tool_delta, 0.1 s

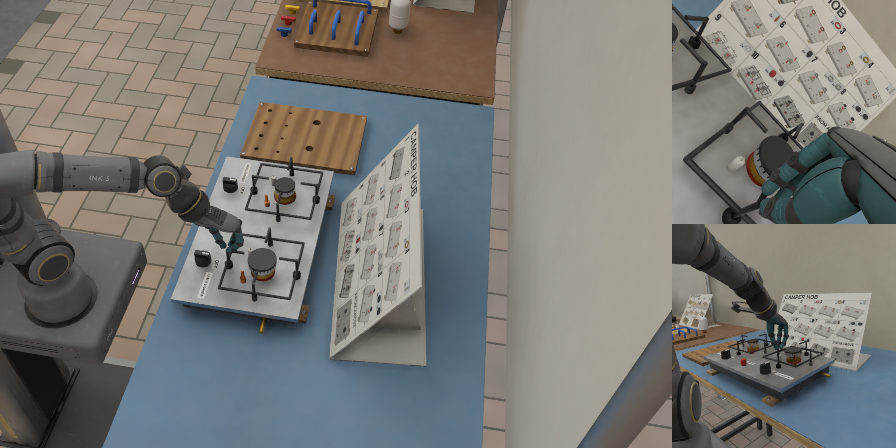R -184 1113 900, 0 100 0, 99 0 -17, 1, tips 13 29 105, 20 42 105, 5 43 105. Base. Camera 1229, 2 76 65, 100 -3 0

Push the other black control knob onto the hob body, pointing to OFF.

R500500501500500500499t500504500i500499500m500499500 B500500500
